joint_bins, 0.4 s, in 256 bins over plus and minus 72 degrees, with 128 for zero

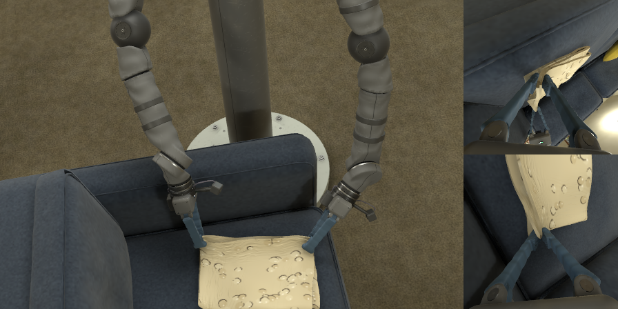R joints 41 -5 -90 25 64 -25 -57, 568 28 491, 36 28 -89, 88 22 43, 3. L joints 27 28 -92 28 29 38 -40, 502 307 461, 66 -44 -62, 73 18 65, 5. Camera 1407 499 2091, -56 -23 -79, -27 96 -9

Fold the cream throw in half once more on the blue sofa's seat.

128 128 128 128 128 128 128 1 130 123 124 116 124 134 134 0
